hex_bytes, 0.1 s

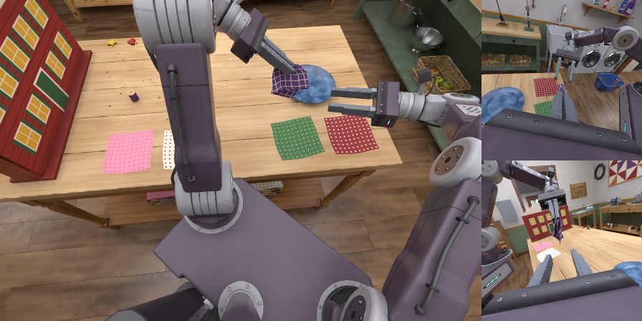R 250 468 412, -93 21 30, 30 0 95, 44. L 119 402 455, 80 54 -26, -30 -1 -95, 3. Camera 698, 0 90 44, 100 0 0

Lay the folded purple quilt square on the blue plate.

8227E38FB800800800998800800800800800800FE4
